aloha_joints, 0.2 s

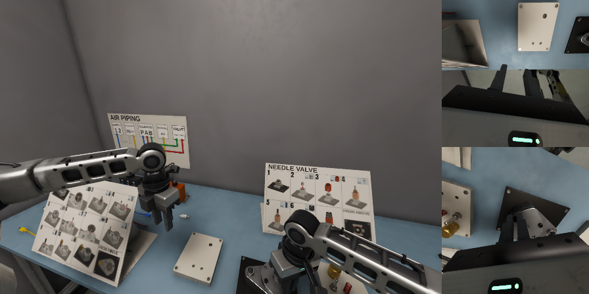R joints 71 10 -89 82 72 -86 -152, 436 12 70, 0 0 -100, -70 71 0, 9. L joints 104 86 -100 124 93 -92 38, 328 357 213, 0 0 -100, 0 -100 0, 35. Torso joints 467. Base. Camera 121 46 563, 82 47 -33, 49 -87 0
[1.821, 1.508, -1.754, 2.166, 1.624, -1.613, 0.658, 0.32, 1.247, 0.179, -1.548, 1.434, 1.260, -1.495, -2.659, 0.08, 0.467, 0.000, 0.000, 0.000]

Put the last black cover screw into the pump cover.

[1.821, 1.508, -1.754, 2.166, 1.624, -1.614, 0.657, 0.32, 1.234, 0.176, -1.530, 1.433, 1.246, -1.508, -2.479, 0.00, 0.467, 0.000, 0.000, 0.000]
